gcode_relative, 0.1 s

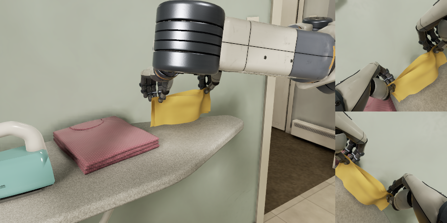R 490 119 989, 37 3 -93, 92 9 37, 0, tips 17 44 122, 22 58 126, 4 59 125, -13 53 121, -28 55 109. L 499 284 989, 36 -5 -93, -92 17 -36, 1, tips 16 -43 121, 21 -58 125, 4 -59 125, -12 -53 122, -28 -55 109. Camera -158 628 1196, 83 -46 -32, -50 -86 -5

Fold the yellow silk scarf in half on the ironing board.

T2 G91 G1 X0.0 Y0.0 Z0.0 A0.0 B0.0 C0.0 S0.0
